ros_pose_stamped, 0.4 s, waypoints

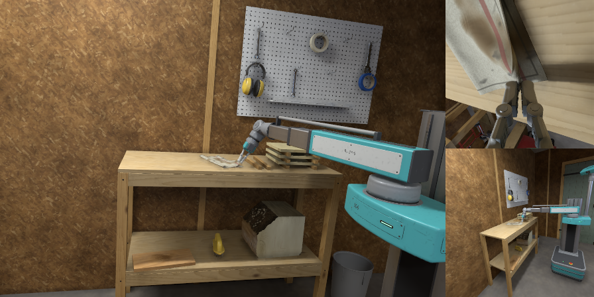R 323 -716 915, 46 -7 -88, -88 13 -47, 2. Camera 760 760 1242, -22 -96 -17, -97 21 8
pose: {position: {x: 0.3230, y: -0.7160, z: 0.9145}, orientation: {x: -0.635, y: 0.735, z: -0.184, w: 0.155}}
gripper: {position: 0.0024}

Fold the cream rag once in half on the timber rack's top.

pose: {position: {x: 0.3210, y: -0.7153, z: 0.9041}, orientation: {x: -0.645, y: 0.745, z: -0.132, w: 0.109}}
gripper: {position: 0.0053}
